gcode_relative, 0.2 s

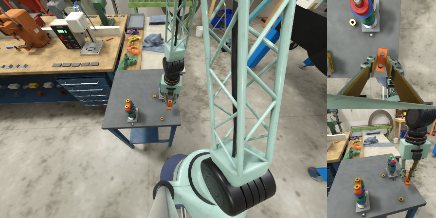R 506 136 108, 0 0 -100, -16 -99 0, 29. Camera 47 207 793, 51 -3 -86, -5 -100 0

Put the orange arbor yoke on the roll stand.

G91 G1 X20.4 Y5.0 Z40.1 A-0.1 B0.1 C1.8 S19.7
